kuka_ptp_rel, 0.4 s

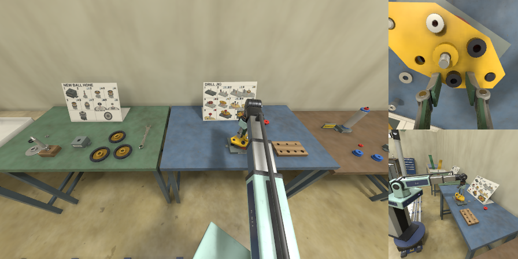R joints -24 99 116 116 0 -99 -42, 673 283 89, 0 0 -100, -92 40 0, 38. Torso joints 574. Base. Camera 22 216 716, 58 40 -71, 56 -83 0

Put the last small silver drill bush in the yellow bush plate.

PTP_REL {A1 0.00, A2 0.79, A3 0.7, A4 0.7, A5 0.00, A6 -0.79, A7 0.00}
GRIP(37.5)
